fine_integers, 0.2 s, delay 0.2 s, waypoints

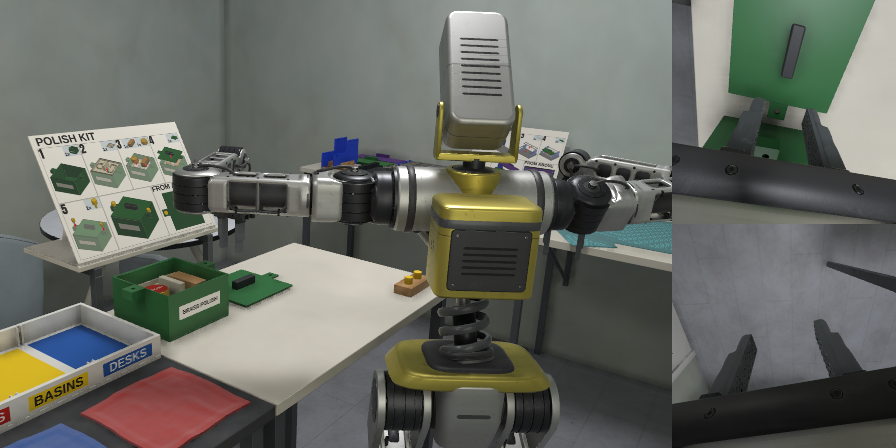R 271 -287 163, 0 0 -100, 42 91 0, 60. L 350 490 129, 0 0 -100, -59 -81 0, 40. Base. Camera -1132 303 610, 96 -4 -27, -3 -100 4
27135,-28710,16271,6828,30662,54,5959,35001,49039,12935,-29843,9685,-17,3984,0,0,0

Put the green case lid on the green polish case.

27127,-28664,16263,6895,30646,46,5959,37939,46949,9935,-29854,9830,38,3684,-1,2,4
